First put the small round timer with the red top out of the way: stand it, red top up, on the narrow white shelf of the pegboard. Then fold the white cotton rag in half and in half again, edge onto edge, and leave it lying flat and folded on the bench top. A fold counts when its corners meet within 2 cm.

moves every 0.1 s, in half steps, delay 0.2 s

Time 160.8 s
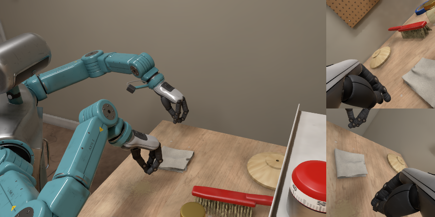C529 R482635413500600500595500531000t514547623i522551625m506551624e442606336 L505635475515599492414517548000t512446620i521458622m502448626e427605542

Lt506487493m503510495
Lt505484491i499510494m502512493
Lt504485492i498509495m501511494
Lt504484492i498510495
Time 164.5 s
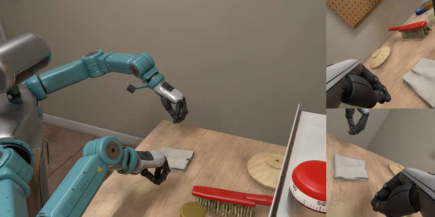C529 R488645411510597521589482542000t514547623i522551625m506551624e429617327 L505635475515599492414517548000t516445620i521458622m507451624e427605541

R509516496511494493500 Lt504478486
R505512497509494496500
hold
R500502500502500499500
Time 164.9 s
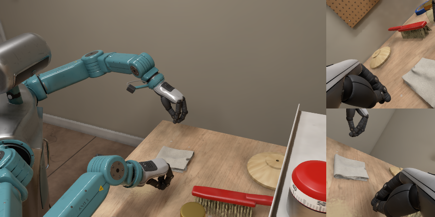C529 R490649410513595530585474545000t514547623i522551625m506551624e424620324 L505635475515599492414517548000t516445620i521458622m506451625e427605541

R500500500
hold
hold
R502498501497498497500
R503496503495496495500
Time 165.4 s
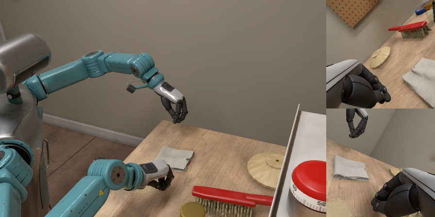C529 R490649410513594532585473546000t514547623i522551625m506551624e422621324 L505635475515599492414517548000t515445620i521458622m506451625e427605541

R505494505490494492500
R508494506487494489500
R508494506486494487500
R508496506486492487500
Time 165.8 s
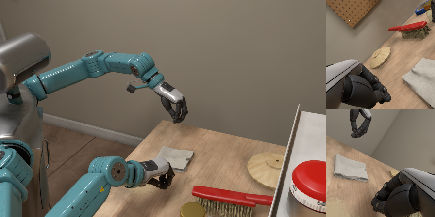C529 R491648410516595527582472550000t514547623i522551625m506551624e424620324 L505635475515599492414517548000t515445620i521458622m506451625e427605541

R508496508487492489500
R508496508485492489500
R508496506484492488500
R508496506484492488500
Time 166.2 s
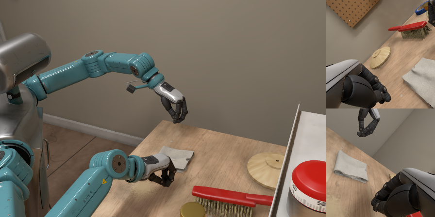C529 R493647412523595519577470557000t514547623i522551625m506551624e427619326 L505635475515599492414517548000t515445620i521458622m506451625e427605541

R508498506484492488500
R508498508484492488500
R506498509486492487500
R506500509486492487500
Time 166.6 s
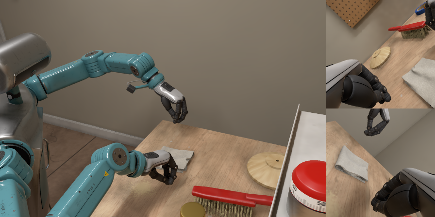C529 R495647413531595509570471565000t514547623i522551625m506551624e431618327 L505635475515599492414517548000t515445620i521458622m506451625e427605541

R508500506484492488500
R510500506484492488500
R508500508486492487500
R508500506486494487500
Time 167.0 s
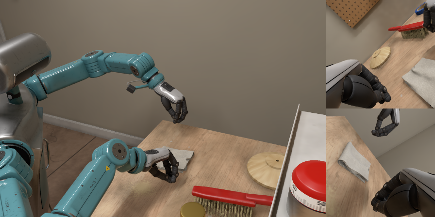C529 R497646414539592501563472572000t514547623i522551625m506551624e434617329 L505635475515599492414517548000t515445620i521458622m506451625e427605541

R508500506484494488500
R508502506484492488500
R508502508484492488500
R508502508486492487500
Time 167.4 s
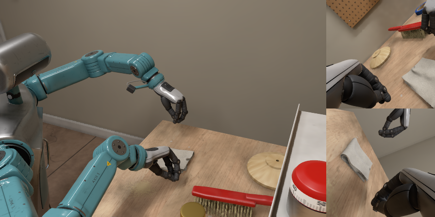C529 R499646415548587493557475578000t514547623i522551625m506551624e437616331 L505635475515599492414517548000t515445620i521458622m506451625e427605541

R508502508486492487500
R508502508484492488500
R508504508484492488500e513490511
R508504508486492487500
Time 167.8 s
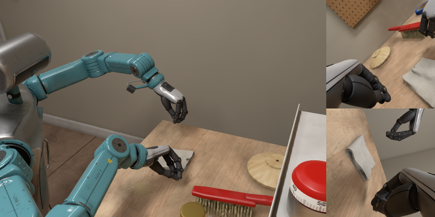C529 R501646416557581487550479584000t514547623i522551625m506551624e440615333 L505635475515599492414517548000t515445620i521458622m506451625e427605541

R506504509486492487500
R506506509487494489500
R508506508487494489500
R506506509487492489500
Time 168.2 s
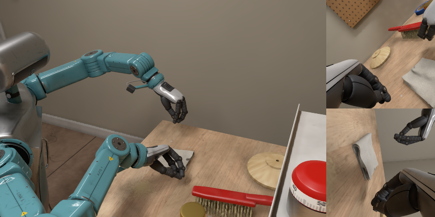C529 R503647418565574482543484589000t514547623i522551625m506551624e442614335 L505635475515599492414517548000t515445620i521458622m506451625e427605541

R504506507487492489500
R506506507487494489500
R506508507487494489500
R506508507487492489500
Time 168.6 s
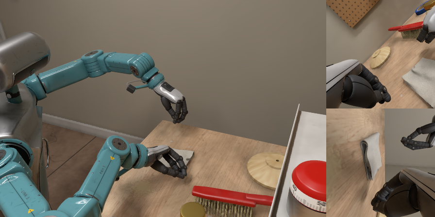C529 R505648420571567479538489592000t514547623i522551625m506551624e445614337 L505635475515599492414517548000t515445620i521458622m506451625e427605541

R506506507487492489500
R508506506487494489500
R507508504489494490500
R505508503490494492500
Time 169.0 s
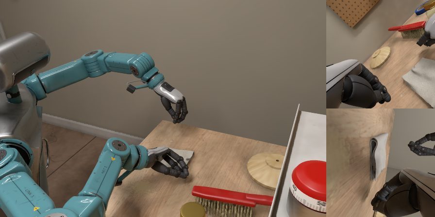C529 R507649421578558476532496595000t514547623i522551625m506551624e447615339 L505635475515599492414517548000t515445620i521458622m506451625e427605541

R503506503492496494500e505494505
hold
hold
hold
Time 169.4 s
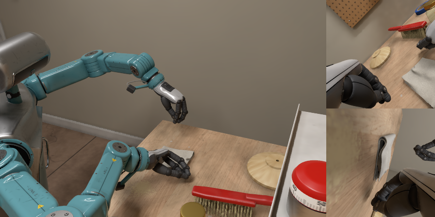C529 R508650422581552475529500596000t514547623i522551625m506551624e448615340 L505635475515599492414517548000t515445620i521458622m506451625e427605541

R502496501e504510501 Le505508503
R505490505
R510486508
R508478508
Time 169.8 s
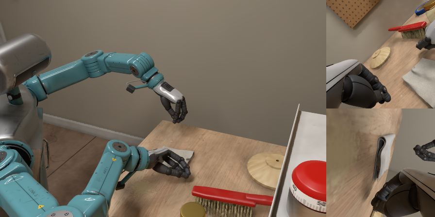C529 R508650422581553475529500596000t514547623i522551625m506551624e449615340 L504636475515599492414517548000t515445620i521458622m506451625e427605542

R506482507
R507490504
R505496503
hold
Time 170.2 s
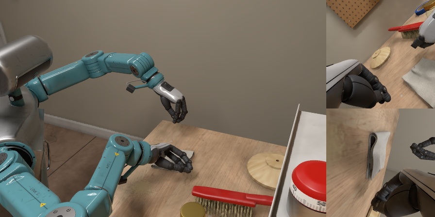C529 R510646424581553475529500596000t514547623i522551625m506551624e450614341 L505635475515599492414517548000t515445620i521458622m506451625e427606542

R500500500
hold
L499500498
R497502497 L496500493498500501500
R494504493 L492502484496500501500
R492504492 L485504473494500502500
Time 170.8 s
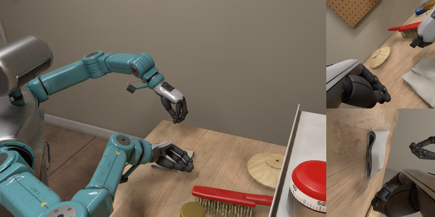C529 R510646424581553475529500596000t514547623i522551625m506551624e451614342 L505635475515599492414517548000t515445620i521458622m506451625e427606542

R494502491 L479504466493500504500
R494502491 L476508463493500504500
R494504491 L475510461491500504500
R494504491 L477512460491498506500
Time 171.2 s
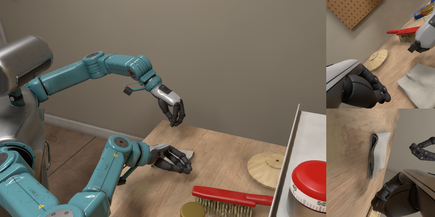C529 R509646422581553475529500596000t514547623i522551625m506551624e449614340 L502636469513598488414517547000t515445620i521458622m506451625e428606541

R494502493 L480514462491498506500
L483516465491500504500
L485516467489500505500
R500500500 L489516468489500505500
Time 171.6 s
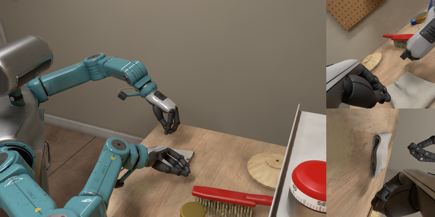C529 R508647420581553475529500596000t514547623i522551625m506551624e447615339 L497638461510598482412517545000t515445620i521458622m506451625e429608539

L491520467491500504500
L492526471491500504500e506512490
L495532472493500504500
L498534478493500504500
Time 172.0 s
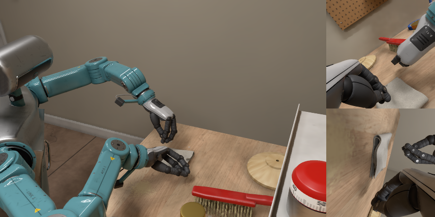C529 R507647420581553475529500596000t514547623i522551625m506551624e447615338 L494642454506597475412517544000t515445620i521458622m506451625e430611537

L500536484495500503500
L500530492496500501500
L499520498
L500510500
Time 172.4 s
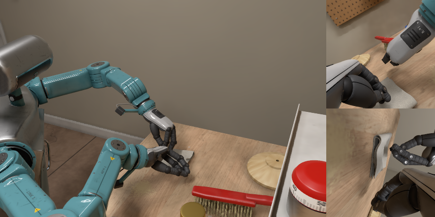C529 R507647420581553475529500596000t514547623i522551625m506551624e447615338 L493649449503595470411516543000t515445620i521458622m506451625e431615535

Lt504477486i497515491m499513493
Lt504474486i497518490m499515493
hold
hold
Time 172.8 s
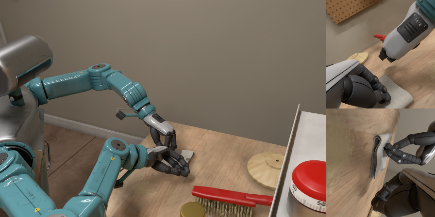C529 R507647420581553475529500596000t514547623i522551625m506551624e447615338 L493652448503595469411517543000t515444620i521458622m505451625e432617536

Lt506475485
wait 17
L500502500
L500504500
L501504498
